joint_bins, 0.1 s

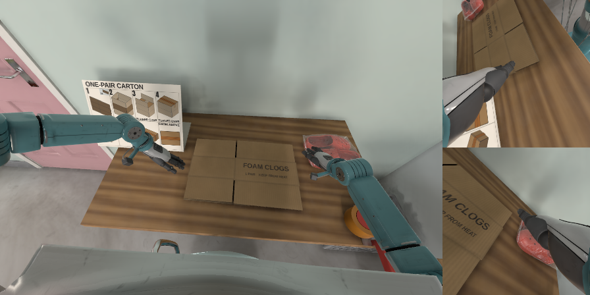R joints 8 28 -13 88 18 -52 19, 470 -331 875, 0 0 -100, 100 -7 0, 28, tips 55 104 75, 26 140 101, 4 153 102. L joints 74 44 -111 82 88 -44 -31, 426 279 901, -15 40 -91, -31 85 42, 30, tips 56 -104 75, 27 -144 97, 5 -153 102. Torso joints 468. Base. Head 4 54. Camera 99 5 1516, 59 4 -81, 7 -100 0

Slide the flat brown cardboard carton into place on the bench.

123 130 125 135 131 128 124 75 128 128 128 128 128 128 128 128 128 125 127 128 133 117 135 152 78 128 128 128 128 128 128 128 128 128 128 128 128 128 128 128
